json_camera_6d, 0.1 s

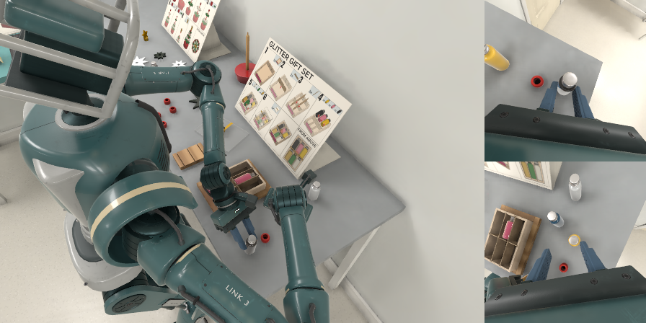R 121 133 869, 11 25 96, 90 39 -20, 56. L 15 216 870, 39 86 32, -72 51 -48, 29. Base. Camera 868, 0 -63 -78
{"right": {"position": [0.121, 0.133, 0.869], "rotation": [0.427, -0.886, 0.182, 0.897, 0.391, -0.204], "gripper": 0.056}, "left": {"position": [0.015, 0.216, 0.870], "rotation": [0.574, 0.045, -0.818, -0.718, 0.508, -0.476], "gripper": 0.029}, "base": [0.000, 0.000, 0.000]}

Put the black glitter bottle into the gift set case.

{"right": {"position": [0.129, 0.146, 0.868], "rotation": [0.344, -0.937, 0.065, 0.925, 0.326, -0.195], "gripper": 0.056}, "left": {"position": [0.017, 0.194, 0.879], "rotation": [0.684, 0.068, -0.726, -0.651, 0.506, -0.566], "gripper": 0.024}, "base": [0.000, 0.000, 0.000]}
